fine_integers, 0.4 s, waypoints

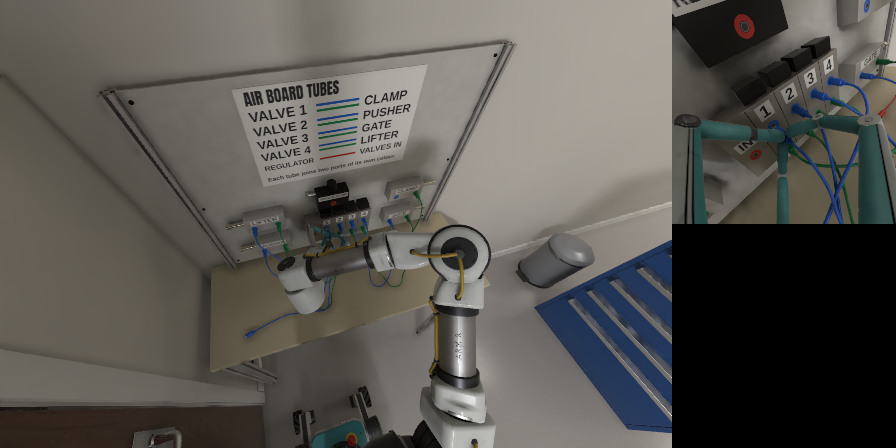R 693 -144 164, 82 -44 -36, -55 -41 -73, 7, tips 0 -6 163, 11 3 167, -12 5 167. Base. Head -16 53. Camera 220 -25 864, 57 -17 -80, -28 -96 0
69329,-14382,16445,-18590,15540,-16226,709,0,-597,16327,1076,323,16707,-1175,462,16710,0,0,0,-2873,9296

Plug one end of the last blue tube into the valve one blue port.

70107,-14389,16497,-18501,15516,-16287,0,0,-352,16238,24,16,16111,-127,72,16130,2,-6,1,-2876,9313
